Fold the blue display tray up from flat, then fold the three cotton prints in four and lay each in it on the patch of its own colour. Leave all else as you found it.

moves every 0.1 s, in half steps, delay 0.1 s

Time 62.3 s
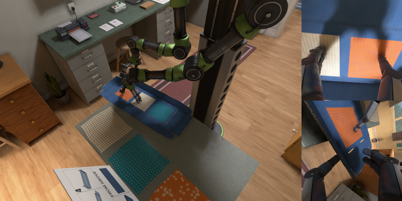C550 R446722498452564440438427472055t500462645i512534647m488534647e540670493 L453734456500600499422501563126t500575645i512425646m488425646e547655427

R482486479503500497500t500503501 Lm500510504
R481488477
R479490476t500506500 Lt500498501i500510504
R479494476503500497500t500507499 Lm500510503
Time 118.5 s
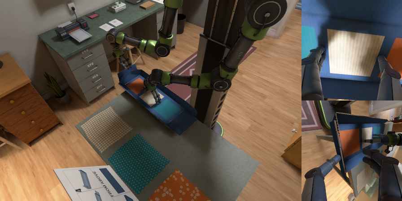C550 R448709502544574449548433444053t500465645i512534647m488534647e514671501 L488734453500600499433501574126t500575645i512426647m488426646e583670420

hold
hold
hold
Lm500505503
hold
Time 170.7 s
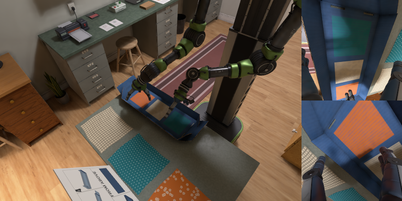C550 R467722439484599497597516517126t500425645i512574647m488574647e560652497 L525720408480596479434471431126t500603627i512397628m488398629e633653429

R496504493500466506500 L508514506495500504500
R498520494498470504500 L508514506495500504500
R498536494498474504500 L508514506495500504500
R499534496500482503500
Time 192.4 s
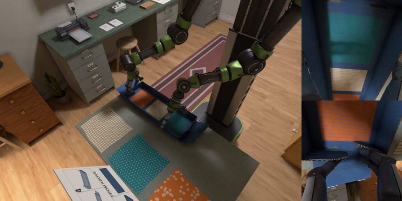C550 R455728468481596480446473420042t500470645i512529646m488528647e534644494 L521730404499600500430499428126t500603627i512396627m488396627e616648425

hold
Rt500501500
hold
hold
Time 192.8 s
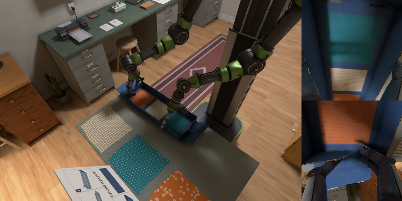C550 R456728467481596480446473420042t500470645i512529647m488528647e535644494 L521730404499600500430499428126t500603627i512396627m488396627e616648425

R502482499t500494500i500506499m500506500
R502466499t500484500i500517499m500515500
R500452503t500474499i500528498m500522500
R497448505t500474500i500537497m500526500
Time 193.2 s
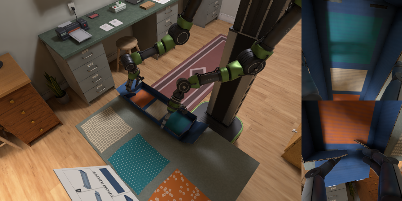C550 R456724467481596480446473420069t500456646i512543647m488541647e536645494 L521730404499600500430499428126t500603627i512396627m488396627e616648425

R489454512503494500500t500477500i500537495m500527499
R485464516504486502500t500480501i500519500m500522500
R477478522507474505500i500507501m500513500
R474488528510464505500t500492500i500499503m500508500
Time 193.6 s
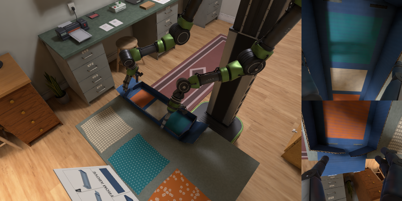C550 R454718469482596480452474416126t500428646i512576645m488570647e536645495 L521730404499600500430499428126t500603627i512396627m488396627e616648425

R471494530510460505500t500497499
R469498532510458505500
R469498532511456507500m500501500
R469498532511456507500
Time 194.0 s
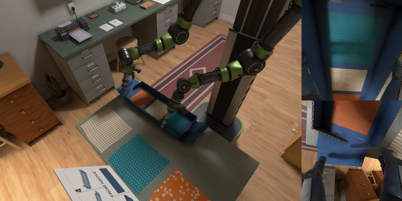C550 R449718474484597481473477407126t500425645i512574647m488574647e534644495 L521730404499600500430499428126t500603627i512396627m488396627e616648425

R469498532511456507500
R469498532511456507500
R471498530511456507500
R471498530511456507500
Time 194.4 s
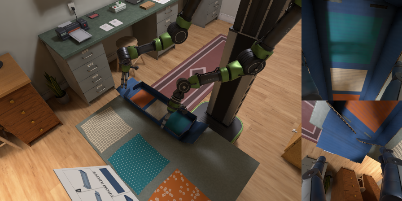C550 R444717480485597483497482402126t500425645i512574647m488574647e533644496 L521730404499600500430499428126t500603627i512396627m488396627e616648425

R469500532511458507500
R468502533510458505500
R468506533507458505500
R466508534504458505500
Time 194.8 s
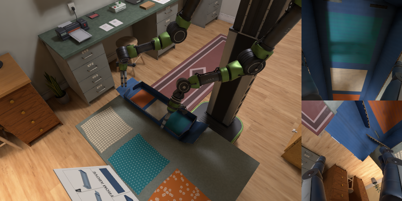C550 R439718485487598484521487403126t500425645i512574647m488574647e532643498 L521730404499600500430499428126t500603627i512396627m488396627e616648425

R466512537501460504500
R463512537500460506500
R463512537500460506500
R463512537501460504500 Lm500503502
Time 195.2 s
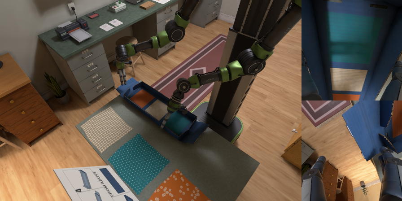C550 R433720491488598482543488410126t500425645i512574647m488574647e529642500 L521730404499600500430499428126t500603627i512396627m488396627e616648425

R464514535500460503500
R463514537500460503500
R463514537498460504500
R464514535500462506500
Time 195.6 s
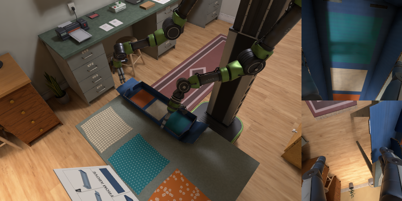C550 R427723496492597479562489422126t500425645i512574647m488574647e524639503 L521730404499600500430499428126t500603627i512396627m488397628e616648425

R474522525501470504500
R486532514500480503500
R498542504 Lt500493506m500501501
R504546499
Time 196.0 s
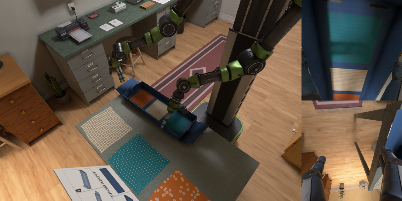C550 R423728500493597478572489432126t500425645i512574647m488574647e518636505 L521730404499600500430499428126t500603627i512396627m488396627e616648425

R507550496
R508548494
R508534494
hold
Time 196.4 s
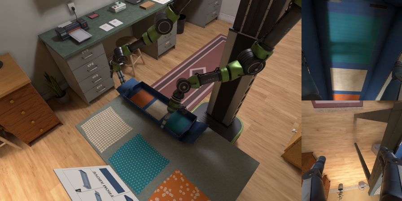C550 R424736499493597478572489432126t500425645i512574647m488574647e512630504 L521730404499600500430499428126t500603627i512396627m488396627e616648425

hold
hold
R503498500
hold
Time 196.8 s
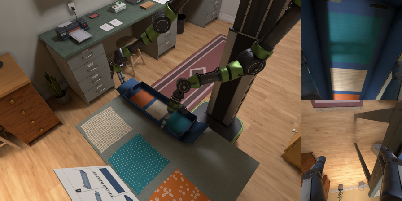C550 R424736499493597478572489432126t500425645i512574647m488574647e510629504 L521730404499600499430499428126t500603627i512396627m488396627e616648425

hold
hold
R506496498
R509492495 Lm500503503
R510488494
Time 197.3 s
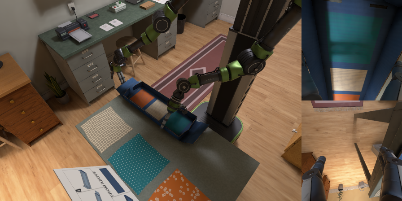C550 R424736499493597478572489432126t500425645i512574647m488574647e512630504 L521730404499600499430499428126t500603627i512396627m488396627e616648425

R508484494499498498500
R508480494496498495500
R508478494496498495500
R509476492496498493500 Lt500494505m500505504
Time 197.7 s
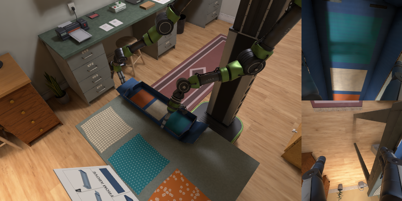C550 R425734498495597477573488432126t500425645i512574647m488574647e515633504 L521730404499600499430499428126t500603627i512396627m488395626e616648425

R511472488497498490500
R514470486498498488500m500501499
R517468483501498486500
R519468482502498487500
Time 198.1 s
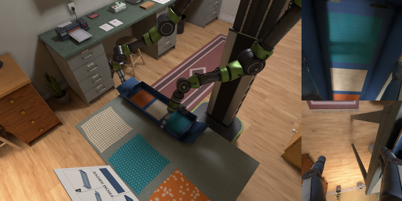C550 R427730496500597475573483433126t500425645i512574647m488572647e517635504 L521730404499600500430499428126t500604626i512396627m488396627e616648425

R520468480504498486500
R520468480507500486500m500504498
R522468479510500487500i500501499
R523472478511500488500m500504498
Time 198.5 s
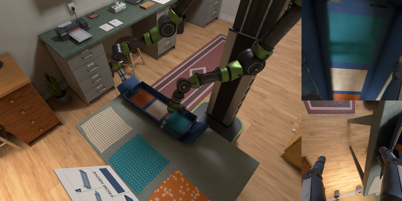C550 R430725493507597478572480433126t500425645i512574647m488573647e519635502 L521730404499600500430499428126t500604626i512396627m488396627e616648425

R523474478509500489500m500503499
R518480484506500492500
hold
Rm500501500
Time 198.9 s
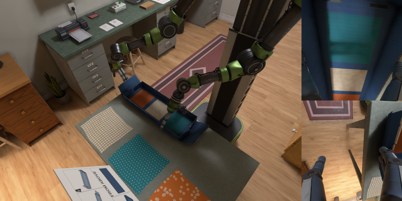C550 R433722490512598483570479432126t500425645i512574646m488575646e520636500 L521730404499600500430499428126t500604626i512396627m488396627e616648425

hold
hold
R508494494t500504500i500495500m500495500 Lm500503503
R514492488500500497500t500512500i500487500m500487500
R520490483499500496500t500512500i500488500m500488500
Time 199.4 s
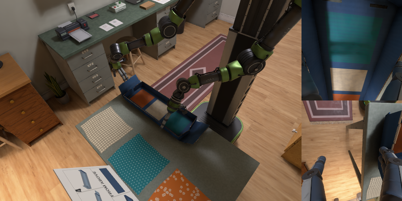C550 R433721490513598483570479432126t500428646i512571647m488571647e520637500 L521730404499600500430499428126t500604626i512396627m488395626e616648425

R523488481498500494500t500511500i500488500m500489500
R524488479t500511500i500488500m500489500
R526490478498500494500t500511500i500488500m500489500
R525492476498500494500t500511500i500488500m500489500
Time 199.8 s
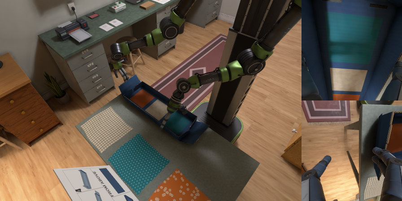C550 R436719487515597482570476432094t500443646i512554647m488554647e523638499 L521730404499600500430499428126t500604626i512396627m488395626e616648425

R526492475498500494500t500511500i500488500m500489500 Li500503502m500505504
R526492475496500495500t500511500i500488500m500489500
R527492477496500495500t500511500i500488500m500489500
R526496478t500511500i500488500m500488500
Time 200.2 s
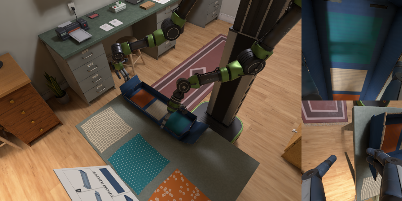C550 R440718483518596480569473433067t500457646i512540647m488540647e525639499 L521730404499600500430499428126t500604626i512397628m488396627e616648425

R526498478499500496500t500512500i500488500m500488500
R524500479499500496500t500512500i500494500m500494500
R524504479499500496500t500506500i500495500m500495500 Lt500492506i500501500
R523502481499500496500i500499500m500499500
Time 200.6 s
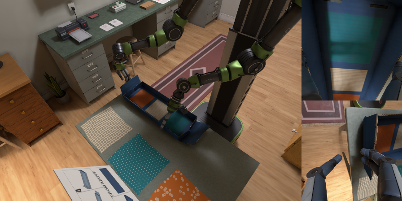C550 R444717480521595478568470433042t500470646i512529647m488529647e527640498 L521730404499600500430499428126t500604626i512397628m488397628e615648425

R521500482t500507498i500493499m500493499
R521500482t500517495i500486497m500486497
R521502482t500524491i500480494m500480494
R523504481t500496501i500502501m500501501
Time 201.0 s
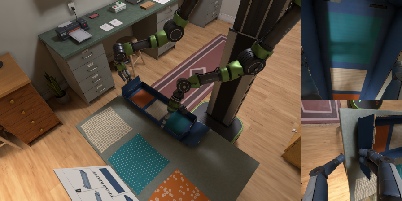C550 R447716477523595477568468434013t500486641i512516644m488517644e529641498 L521730404498600499430498428126t500601628i512398628m488397628e616648425

R522504479i500509503m500509503
R522500479500500500500t500485505i500514504m500515504
R523502481i500510502m500511502 L508510501
R523502481i500507501
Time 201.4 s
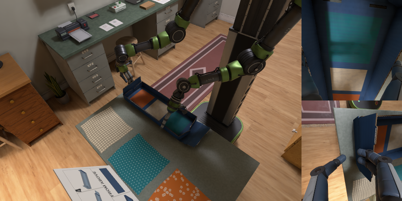C550 R450717474523595478568468434033t500475645i512524647m488525647e531643497 L521730404498600499430498428126t500601628i512398628m488397628e616648425

R520504480i500505501
R520506480499500498500
R521508482i500502500m500502500
R523510481
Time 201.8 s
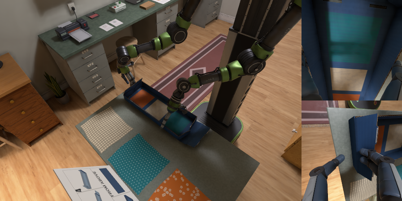C550 R452718471523595477567468434036t500474645i512527647m488527647e533644496 L521730404498600499430498428126t500601628i512398629m488397628e616648425

R523512481i500503501m500503501
R523514481
R521516482 Lt500496503i500499499m500503503
R520518483499498498500
